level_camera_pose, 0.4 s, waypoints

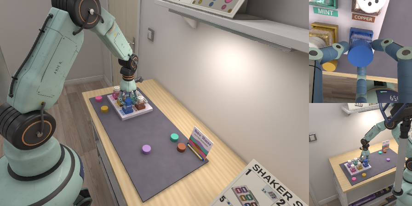R -95 579 770, 0 100 0, 20 0 -98, 43, tips 0 -30 147, 28 13 147, -22 16 146. Base. Camera 685, 6 60 80, 99 -10 0
R476645443500600500520500402043t500500500i500500500m500500500 B500500500

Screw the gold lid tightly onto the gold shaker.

R476644442500600500519500402059t500492500i505505500m490503501
